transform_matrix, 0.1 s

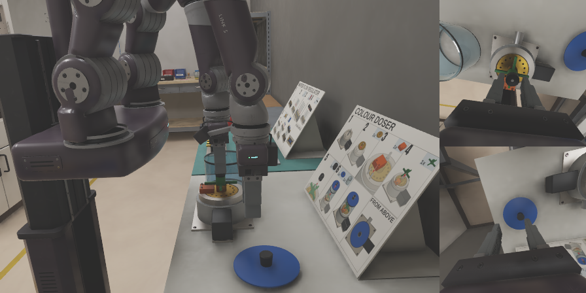R 349 -251 162, -1 0 -100, 0 100 0, 50. L 290 8 145, 1 -1 -100, 3 -100 1, 36. Base. Camera 306 -812 443, -2 96 -29, 100 0 -5
right matrix: -1.000 0.001 -0.012 0.349 0.001 1.000 0.004 -0.251 0.012 0.004 -1.000 0.162; gripper: 0.050
left matrix: 1.000 0.029 0.009 0.290 0.029 -1.000 -0.006 0.008 0.009 0.006 -1.000 0.145; gripper: 0.036
base: 0.000 0.000 0.000

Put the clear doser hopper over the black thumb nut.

right matrix: -1.000 0.001 -0.011 0.349 0.001 1.000 0.003 -0.251 0.011 0.003 -1.000 0.162
left matrix: 0.992 0.124 0.009 0.297 0.124 -0.992 -0.004 0.031 0.008 0.005 -1.000 0.163
